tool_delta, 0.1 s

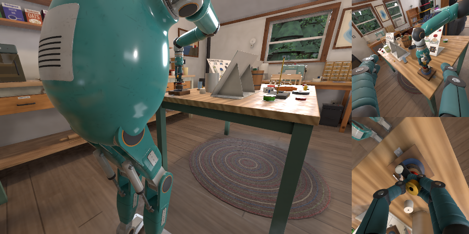R 23 48 1075, 0 100 0, -26 0 97, 0, tips 0 -6 144, 12 2 144, -12 0 143. L -226 -207 1086, 95 25 19, 9 35 -93, 126, tips 0 75 145, 12 -74 147, -12 -74 147. Base. Camera 936, 0 29 96, 100 2 0

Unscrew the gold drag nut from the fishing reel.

R498503499499499488501i500501500m500501500 L499499500500500500500 B500500500
